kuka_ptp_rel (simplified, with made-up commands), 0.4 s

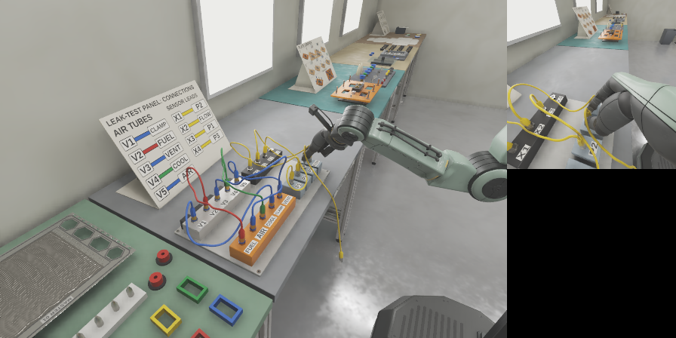R joints -20 13 103 -42 -94 111, 654 49 949, 58 7 -81, 2 -100 -8, 0, tips 16 41 147, 24 65 150, 8 54 75, -13 52 67. Torso joints 692. Base. Camera 374 808 1410, 45 -70 -55, -85 -53 -2

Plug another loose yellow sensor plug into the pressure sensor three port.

PTP_REL {A1 0.05, A2 -0.05, A3 -0.20, A4 0.02, A5 0.24, A6 0.15}
GRIP(0.4)
